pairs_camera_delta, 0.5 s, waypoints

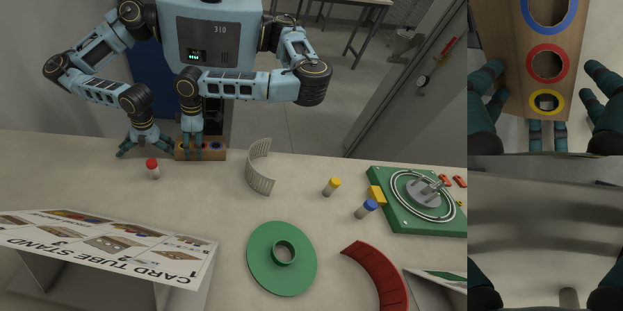R -283 -5 738, -12 65 75, 99 3 13, 112, tips 18 -95 113, 19 95 112, -19 96 111, -19 -94 113. L -132 -37 724, -8 70 71, 8 71 -70, 85, tips 19 49 131, 19 -52 131, -19 -51 131, -19 50 131. Base. Camera 574, 8 -65 -75

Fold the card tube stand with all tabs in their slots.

R: position x=+0 y=+1 z=+2 rotation rx=+0.0 ry=-1.3 rz=+0.9 thumb thumb_x=-1 thumb_y=+1 thumb_z=+1 index index_x=+0 index_y=-1 index_z=+1 middle middle_x=+0 middle_y=-3 middle_z=+2 ring ring_x=+0 ring_y=+0 ring_z=+0 | L: position x=+1 y=+3 z=+1 rotation rx=-1.3 ry=-0.4 rz=-0.1 grip=-6 thumb thumb_x=+0 thumb_y=+0 thumb_z=+0 index index_x=+0 index_y=+3 index_z=+1 middle middle_x=+0 middle_y=+3 middle_z=+1 ring ring_x=+0 ring_y=-1 ring_z=+0 | base forward=+0 left=+0 turn_left=+0.0
